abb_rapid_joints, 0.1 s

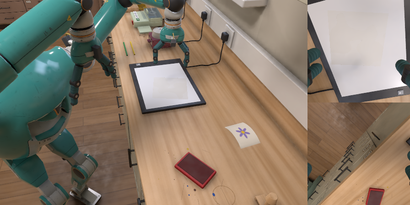R joints 159 39 -73 86 130 -105 -1, 369 46 249, 0 0 -100, 0 100 0, 126, tips 0 -75 146, 12 74 147, -12 74 147. L joints 44 126 3 100 -54 97 -129, 416 417 152, 0 0 -100, -87 -49 0, 102, tips 0 60 145, 12 -59 147, -12 -59 147. Torso joints 324. Camera 796 -317 660, -40 63 -66, 85 53 1
T_ROB_R: MoveAbsJ [159.4,39.5,-73.1,85.7,129.5,-105.0,-1.1], vmax, fine, tool0;
T_ROB_R: g_MoveTo 126.1;
T_ROB_R: Set_thumb [0.0,-74.9,145.6];
T_ROB_R: Set_index [11.5,73.6,146.7];
T_ROB_R: Set_middle [-11.5,73.6,146.7];
T_ROB_L: MoveAbsJ [43.7,126.4,2.7,99.8,-54.2,97.2,-129.2], vmax, fine, tool0;
T_ROB_L: g_MoveTo 102.3;
T_ROB_L: Set_thumb [0.0,60.1,145.4];
T_ROB_L: Set_index [11.5,-59.3,146.9];
T_ROB_L: Set_middle [-11.5,-59.3,146.9];
Set_torso [323.9];

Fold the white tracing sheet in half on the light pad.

T_ROB_R: MoveAbsJ [159.4,39.4,-73.1,85.6,129.5,-105.0,-1.1], vmax, fine, tool0;
T_ROB_L: MoveAbsJ [44.8,125.1,1.3,100.8,-55.3,96.7,-128.6], vmax, fine, tool0;
T_ROB_L: g_MoveTo 102.6;
T_ROB_L: Set_thumb [0.0,60.9,144.9];
T_ROB_L: Set_index [11.5,-59.1,146.5];
T_ROB_L: Set_middle [-11.5,-59.1,146.5];
